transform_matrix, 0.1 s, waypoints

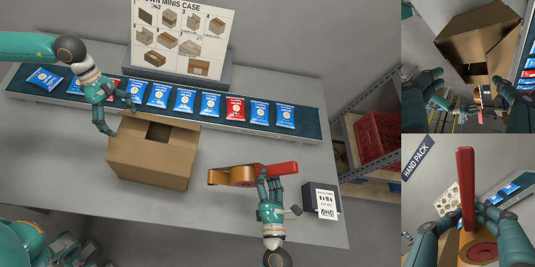R 740 -350 1085, 75 66 -6, 49 -61 -62, 15, tips 0 -16 145, 12 17 146, -12 17 146. L 545 81 1093, 4 -55 -84, 97 22 -9, 89, tips 0 54 145, 12 -53 146, -12 -53 147. Base. Camera 392 -297 1745, 40 24 -88, 68 -72 11
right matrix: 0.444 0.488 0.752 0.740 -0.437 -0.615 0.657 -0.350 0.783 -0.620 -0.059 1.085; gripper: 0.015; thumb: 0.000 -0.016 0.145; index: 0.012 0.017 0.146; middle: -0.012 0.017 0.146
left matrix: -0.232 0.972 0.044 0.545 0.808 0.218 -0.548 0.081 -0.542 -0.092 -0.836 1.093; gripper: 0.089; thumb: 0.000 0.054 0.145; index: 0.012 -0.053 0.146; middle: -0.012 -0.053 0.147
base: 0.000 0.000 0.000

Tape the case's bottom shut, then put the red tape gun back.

right matrix: 0.546 0.293 0.785 0.784 -0.606 -0.509 0.611 -0.340 0.579 -0.809 -0.100 1.082; gripper: 0.001; thumb: 0.000 0.012 0.130; index: 0.012 -0.007 0.135; middle: -0.012 -0.007 0.135
left matrix: -0.227 0.973 0.045 0.553 0.806 0.214 -0.552 0.067 -0.547 -0.089 -0.833 1.083; gripper: 0.090; middle: -0.012 -0.053 0.146
